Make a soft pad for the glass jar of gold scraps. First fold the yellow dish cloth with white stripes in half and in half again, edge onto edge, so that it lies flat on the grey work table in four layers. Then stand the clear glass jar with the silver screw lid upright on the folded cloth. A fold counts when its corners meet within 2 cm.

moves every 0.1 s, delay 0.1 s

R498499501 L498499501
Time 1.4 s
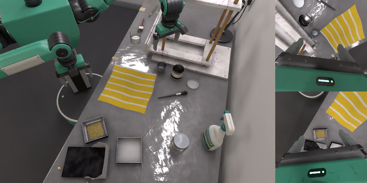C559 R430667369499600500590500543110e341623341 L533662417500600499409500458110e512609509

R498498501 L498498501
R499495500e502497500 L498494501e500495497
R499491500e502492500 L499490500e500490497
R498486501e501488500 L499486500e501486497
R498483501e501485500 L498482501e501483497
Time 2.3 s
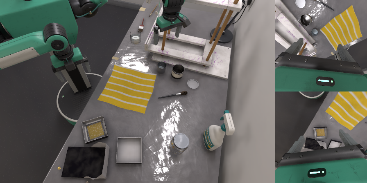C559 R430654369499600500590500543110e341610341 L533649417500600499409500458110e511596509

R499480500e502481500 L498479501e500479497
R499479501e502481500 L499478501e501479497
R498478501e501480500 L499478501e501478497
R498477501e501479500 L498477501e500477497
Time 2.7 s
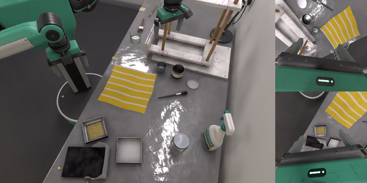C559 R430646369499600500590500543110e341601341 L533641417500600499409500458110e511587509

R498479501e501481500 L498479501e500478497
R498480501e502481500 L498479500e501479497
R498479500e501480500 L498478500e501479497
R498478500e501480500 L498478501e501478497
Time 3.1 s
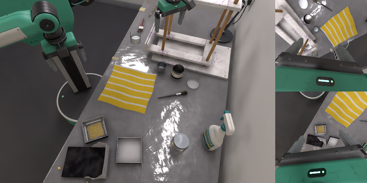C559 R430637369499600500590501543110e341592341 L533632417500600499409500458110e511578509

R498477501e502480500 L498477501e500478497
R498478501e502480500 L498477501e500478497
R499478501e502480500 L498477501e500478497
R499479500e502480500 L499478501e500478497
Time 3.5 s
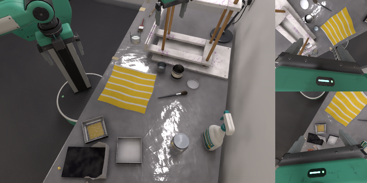C559 R430628369499600500590501543110e341583341 L533623417500600499409500458110e511569509

R498477500e502480500 L499477501e500478497
R498479501e501481500 L498479501e500479497
R498480501e501481500 L498479501e501480497
R498479501e502481500 L498479501e501479497
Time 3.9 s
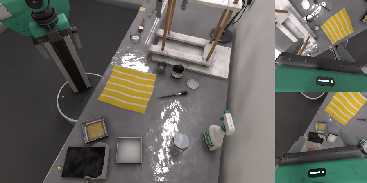C559 R430619369499600500590500543110e341574341 L533614417500600500409500458110e511561509

R498478501e502480500 L498478501e500477497
R498479501e502480500 L498478501e500478497
R498478501e502480500 L498477501e500478497
R498477500e502479500 L498477501e500478497
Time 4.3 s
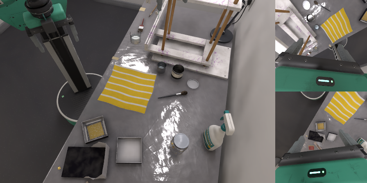C559 R430610369499600500590501543110e341566341 L533605417500600499409500458110e511551509

R498478501e502480500 L498478501e500478497
R498479501e502481500 L498479501e501479497
R498478501e502480500 L498477500e501478497
R498478501e502479500 L498478500e501477497
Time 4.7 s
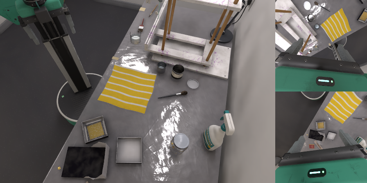C559 R430601369499600500590501543110e341556341 L533596417500600499409500458110e511543509

R498482501e502481499 L498481501e501478497
R498486500e502485499 L498485502e501482497
R498490500e502490500 L498490501e501488497
L498494501
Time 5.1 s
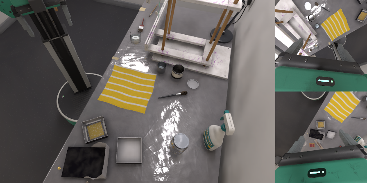C559 R430594369499600500590501543110e341550341 L533589417500600500409500458110e512535509

R499497501
hold
hold
hold
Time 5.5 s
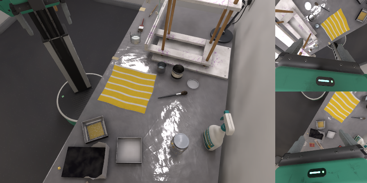C559 R430594369499600500590501543110e341549341 L533588417500600499409500458110e512535509

hold
hold
L499498502499499500500
L501499504499498500500
R498499501 L502499506499496500500
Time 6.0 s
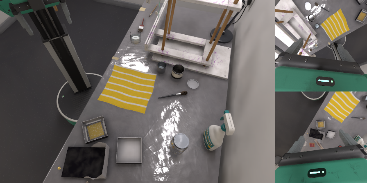C559 R430594369499600500590500543110e341549341 L534588418500600499410499456110e512536510

L502499508499495500500
L503499510498495501500e499502507
L503499511497494501500
L504500511497492501500
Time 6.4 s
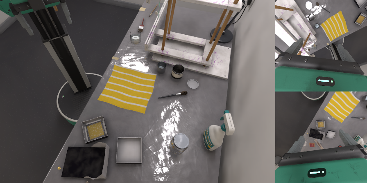C559 R430594369499600500590500543110e341549341 L535588421499600495414497450110e512538515

L504501512497492502500
L504502513497491502500e501511511
L504504513497490502500e500510512
L503505512496490503500e500512512
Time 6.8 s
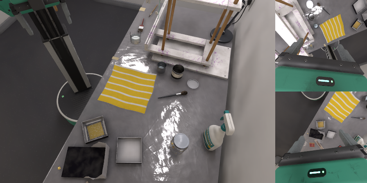C559 R430594369499600500590500543110e341549341 L538590426497600491421492439110e512544521

L502506511496490504500
L501507509496490504500
L500508507496490504500
L499509505496490505500
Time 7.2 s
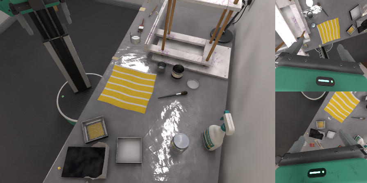C559 R430594369499600500590500543110e341549341 L539593430493598483432483429110e512552527

L497510503496490506500e504525507
L495511500496490506500e506529503
L493511496496491506500e506529501
L491511492496492506500e507530497
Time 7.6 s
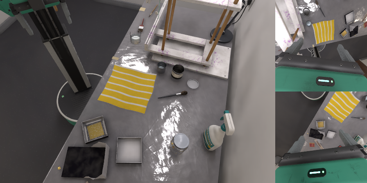C559 R430594369499600500590500543110e341549341 L539598429487596475445472421110e514563529

L488510488496493507500e508532494
L486509484496493507500e509532490
L484507481497494506500e510531487
L483505478497495506500
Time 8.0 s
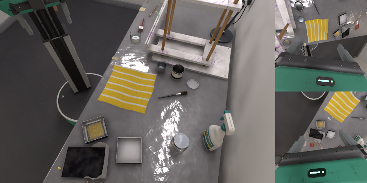C559 R430594369499600500590501543110e341549341 L533603422480592468458462418110e517574526

L481503475497496506500
Re502502500 L479500473498496505500e509523476
L477497471498497504500e510518473
L474493468498497504500e510513470
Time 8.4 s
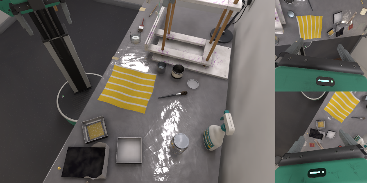C559 R430594369499600500590500543110e341550341 L527603411475590464465457417110e520583518

L472492468499498503500e509510469
L472489470499499502500e508505468
L472488471499499501500e507502468
L472487472e506498468
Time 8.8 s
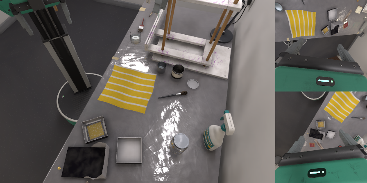C559 R430594369499600500590501543110e341550341 L514599396473588462469455417110e524585505

L472488472500500499500e505495467
Re502499500 L472490474501500498500e504491467
Re502501501 L473492475501501497500e503488469
Re501502501 L475493477502501496500e502486470
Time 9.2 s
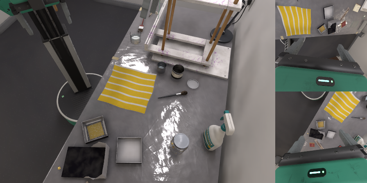C559 R430594369499600500590501543110e341549341 L505596386475590463467457416110e526581492

L476494479502501495500e500483471
L478496481502501494500e499481473
L480498483502501494500e498481475
L483498485502500494500e497480477
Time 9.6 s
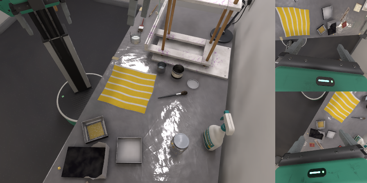C559 R430594369499600500590501543110e341549341 L496595377482593467463462415110e526574481

L485498487502500493500e496479478
L488498489502500493500e496480482
L489497491502500493500e495479483
L491497492502500493500e495481485
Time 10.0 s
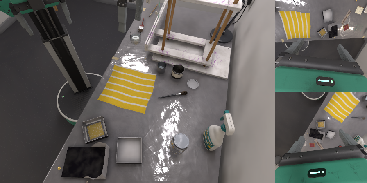C559 R430594369499600500590501543110e341549341 L491595371491595471460469414110e524564473

L493497494501500494500e495484487
L495497495501499494500e495484489
L496496497501499495500e495486490
L496497498500499496500e496490492
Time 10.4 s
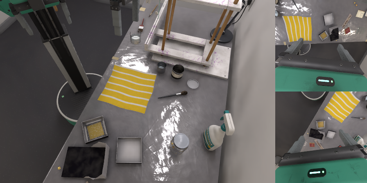C559 R430594369499600500590501543110e341549341 L490594368500596473458475413110e522558469

L497497498500499497500e497491495
L498497499500500497500e497492494
L498498500e498495496
L498499500500500499500
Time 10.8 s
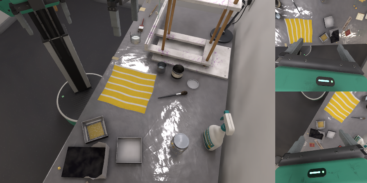C559 R430594369499600500590501543110e341549341 L489593368503596473457476413110e521554468

hold
hold
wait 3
L496498502
hold
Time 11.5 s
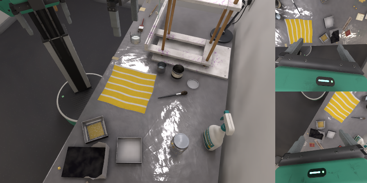C559 R430594369499600500590501543110e341549341 L489593368503596473458477413110e521554468

hold
L498498501
hold
R498500501500500500460 L498500500500500500460
R500514502500497499460 L497515497503500501460
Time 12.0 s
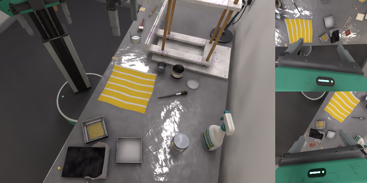C559 R430594369499600500590500544089e341549341 L489594368503596473458477412093e521554468

R502531504500493499460 L497533493507499502460
R503543505500491499460 L498546490509499502460
R504548505500490499463 L499551489509499502462e497514476
R503550505500490498500 L500553491508499501500e497515478
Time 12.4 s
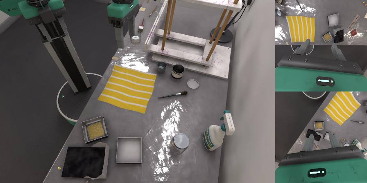C559 R432610371501600500584499554032e343558339 L489611364500599484459485410070e520559460

R503549507499490498500 L500552494507499500500e497516479
R502549507499490498500 L501552496505498499500e497519480
R502550507499489497500 L503551497504498499500e497520482
R502551505498489497500 L506551498503499498500e497520484
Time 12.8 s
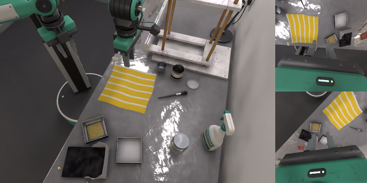C559 R433632373504600500575497566032e345571337 L490634361500600493462494408032e520566453

R502551504497490497500 L508552499501499496500e498520488
R502551504497490497500 L510552502499498495500e499520492
R501552504497490497500 L511551505498498494500e500520496
R501552504497490497500 L510550505498499494500e499522494
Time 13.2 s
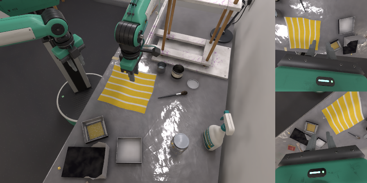C559 R435658375508600496562498578032e347582338 L496659362508599493464497407032e519575450

R501552505497490497500 L509550504498499495500e498522492
R500553505497490497500e503517502 L508551502498499496500e496522490
R500553504497491498500e506530506 L507551501498499496500e495524488
R502551504498492499500e506536508 L505550500499499497500e493525486
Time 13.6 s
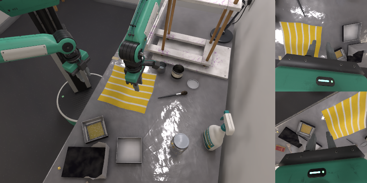C559 R436677377513599494552499585032e349593339 L499679362513599492465497406032e518584447

R501554506499492499500e507536509 L503551500500499497500e490527485
R501553505498492498500 L502550499500499498500e489527483
R501553506498493499500 L501550499500499498500
R501552506499493499500 L500549498
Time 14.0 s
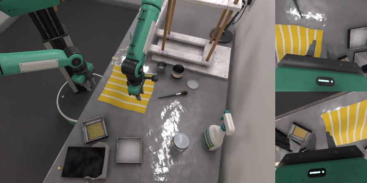C559 R437703379514599494541500591032e353608344 L501704362516598493466499406032e514595440

R502552506500493499500 L499549498500499499500
R501548505499494499500 L499545498501499500500e482530483
R501540505499495499500 L499538497501499500500e482525484
R499525503500496499500 L498523498
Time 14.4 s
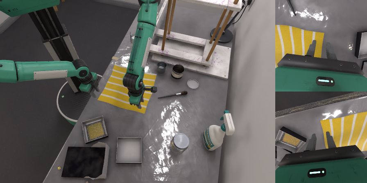C559 R438723381516599495533500595032e356620350 L501723361516599495468500405032e508607434

L498508500
R499499500
hold
R499499501
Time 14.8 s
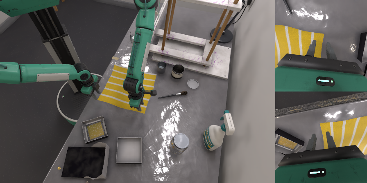C559 R438724381516599495532500595032e356621351 L501724361517598494468500405032e507609433

hold
R498499501
R497498501 L499498500
hold
hold
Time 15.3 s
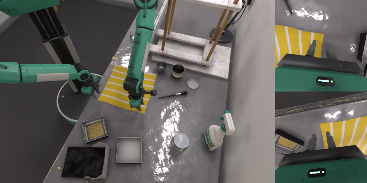C559 R438724381516599495532500595032e356621351 L501724360517598494468500405032e507609433

hold
R501511501500501500500 L502510499
R503522501500502500500 L505521496500501499500
R503526502 L506526496500502499500
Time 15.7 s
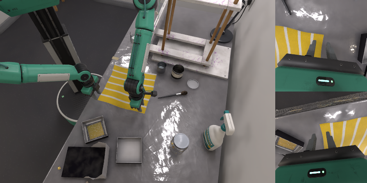C559 R439728382516599495533500594032e357624353 L503728360517598495467500405032e505613432

R502523501499502500500 L505523496500502500500
R501520501 L503519498
R500516501 L501515499499501500500
R499512501 L500512500
